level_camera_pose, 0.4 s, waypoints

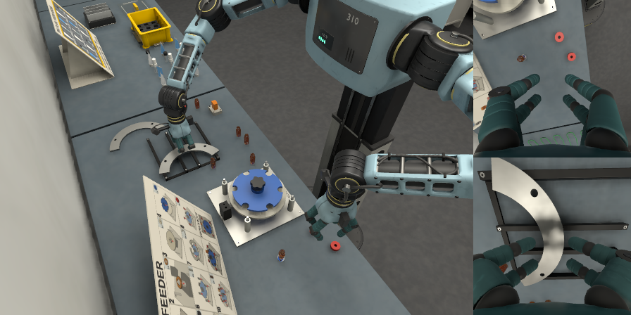R -211 866 802, 0 100 0, -45 0 89, 41, tips 19 -28 113, 19 28 113, -19 29 113, -19 -28 113. L 209 721 391, 0 100 0, 99 0 17, 36, tips 18 26 131, 19 -26 131, -19 -26 131, -19 26 131. Base. Camera 1753, -1 76 65, 100 2 0
R447716450500600500455500589041t500500500i500500500m500500500r500500500 L552680348500600500599500517036t500500500i500500500m500500500r500500500 B500500500

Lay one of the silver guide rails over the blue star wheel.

R447724451
